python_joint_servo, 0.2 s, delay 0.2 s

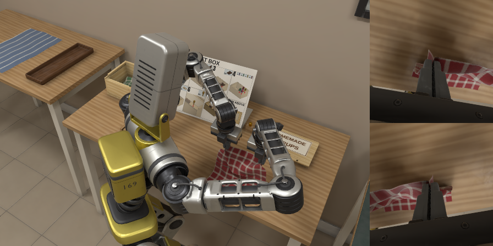R joints 109 37 -103 110 -84 74 -142, 440 -100 151, 18 12 -98, 55 -83 0, 2. L joints 106 16 -95 114 94 -91 130, 357 25 151, 18 12 -98, 55 -84 0, 2. Torso joints 352. Base. Camera -191 -792 1150, 30 68 -67, 91 -41 0
right.servo_j([1.901, 0.652, -1.802, 1.915, -1.464, 1.286, -2.479])
right.gripper.move(0.002)
left.servo_j([1.848, 0.287, -1.661, 1.991, 1.644, -1.594, 2.267])
left.gripper.move(0.002)
torso.move(0.352)
base.move(0.000, 0.000, 0.000)

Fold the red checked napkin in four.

right.servo_j([1.815, 0.554, -1.825, 1.774, -1.510, 1.238, -2.516])
right.gripper.move(0.000)
left.servo_j([1.780, 0.344, -1.724, 1.948, 1.554, -1.543, 2.173])
left.gripper.move(0.000)
